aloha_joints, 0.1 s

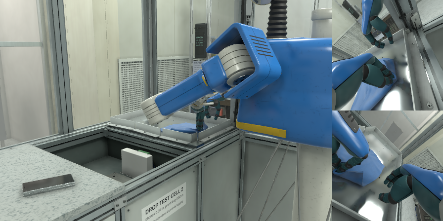R joints -2 17 5 136 14 -94 10, 455 -279 58, 5 -1 -100, 100 -7 5, 30, tips 15 24 125, 21 69 126, 4 69 126. L joints 57 21 -68 104 41 -65 33, 445 -149 28, 0 1 -100, -53 85 1, 0, tips 13 -42 124, 22 -47 125, 4 -49 126. Torso joints 566. Base. Camera -297 1019 418, 62 -75 -21, -77 -63 -1
[0.991, 0.369, -1.195, 1.820, 0.719, -1.129, 0.579, 0.00, 0.013, -0.042, 0.124, 0.022, -0.047, 0.125, 0.004, -0.049, 0.126, -0.038, 0.292, 0.094, 2.375, 0.241, -1.637, 0.183, 0.31, 0.015, 0.024, 0.125, 0.021, 0.069, 0.126, 0.004, 0.069, 0.126, 0.566, 0.000, 0.000, 0.000]

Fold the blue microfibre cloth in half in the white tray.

[0.986, 0.371, -1.197, 1.822, 0.716, -1.124, 0.578, 0.00, 0.019, -0.074, 0.107, 0.018, -0.026, 0.113, 0.006, -0.036, 0.119, -0.038, 0.292, 0.094, 2.375, 0.241, -1.637, 0.183, 0.31, 0.015, 0.024, 0.125, 0.021, 0.069, 0.126, 0.004, 0.069, 0.126, 0.566, 0.000, 0.000, 0.000]
